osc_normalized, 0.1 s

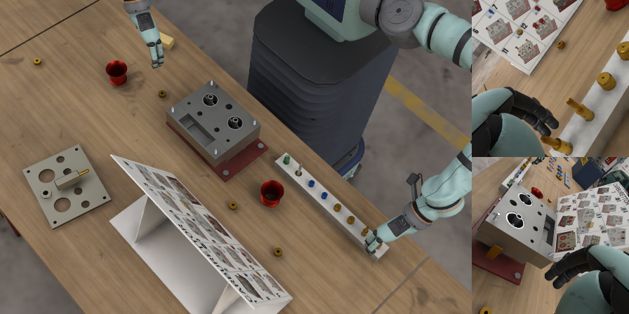R 476 -171 966, -1 0 -100, 36 93 0, 54, tips 13 6 105, 18 73 105, 3 72 105. L 378 513 847, 0 0 -100, -97 25 0, 35, tips 13 -16 104, 18 -63 105, 4 -63 105. Base. Camera 1048 630 2143, -38 -33 -86, -73 68 6

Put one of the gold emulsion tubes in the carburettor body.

[0.000, 0.000, 0.000, 0.000, 0.000, 0.000, -0.35, 0.000, 0.000, 0.000, 0.000, 0.000, 0.000, 0.000, 0.000, 0.000, 0.001, -0.001, -0.014, 0.000, 0.000, 0.000, 0.13, 0.000, 0.000, 0.000, 0.000, 0.000, 0.000, 0.000, 0.000, 0.000, 0.000, 0.000, 0.000]
